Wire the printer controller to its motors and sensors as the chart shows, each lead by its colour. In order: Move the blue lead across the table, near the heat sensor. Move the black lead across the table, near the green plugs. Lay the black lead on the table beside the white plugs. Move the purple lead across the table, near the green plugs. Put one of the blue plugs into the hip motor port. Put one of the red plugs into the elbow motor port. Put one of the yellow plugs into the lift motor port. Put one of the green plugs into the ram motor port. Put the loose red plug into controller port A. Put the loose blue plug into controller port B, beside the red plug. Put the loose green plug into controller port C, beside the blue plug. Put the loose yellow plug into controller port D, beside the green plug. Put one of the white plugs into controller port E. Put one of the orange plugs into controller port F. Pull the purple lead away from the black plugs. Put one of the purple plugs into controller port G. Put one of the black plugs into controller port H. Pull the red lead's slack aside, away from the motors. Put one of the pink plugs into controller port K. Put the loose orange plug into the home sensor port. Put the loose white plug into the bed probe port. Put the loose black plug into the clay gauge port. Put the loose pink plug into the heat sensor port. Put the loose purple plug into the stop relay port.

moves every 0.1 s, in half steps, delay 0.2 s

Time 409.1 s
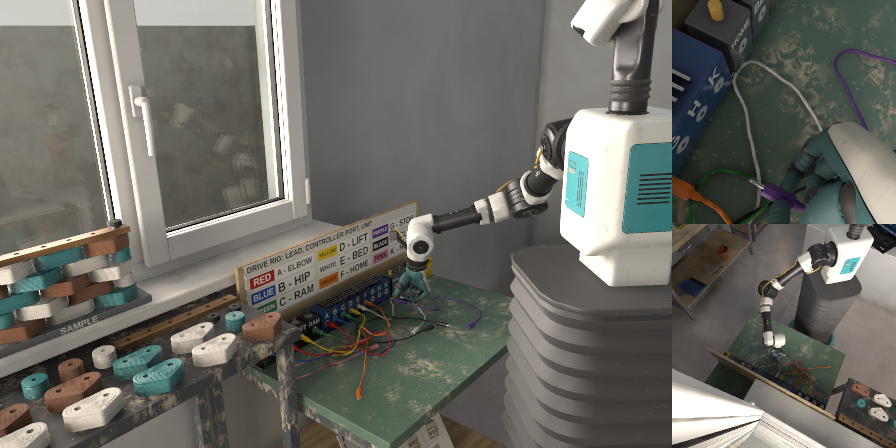C518 R539684619445582482558553562001t520534606i519556607m506545562r490543556l478542551e624602606

R481498516502498501500
R470504525502496501500
R466510532502496501500
R466516532503496502500
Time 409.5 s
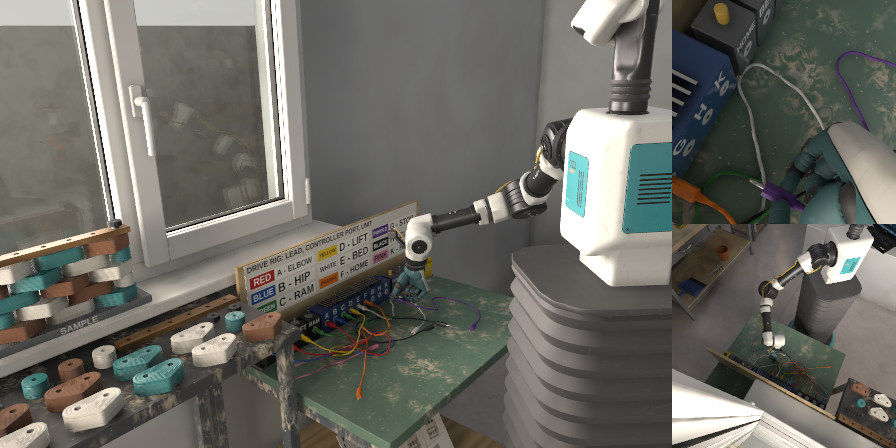C518 R536684621445581482558553562001t520534606i519556607m506545562r490543556l478542551e621604605

R469518530t500510494i502489493
R475520522t501512493i503487492
R479516517t501515491i503484490
R485510511t502517490i500482488
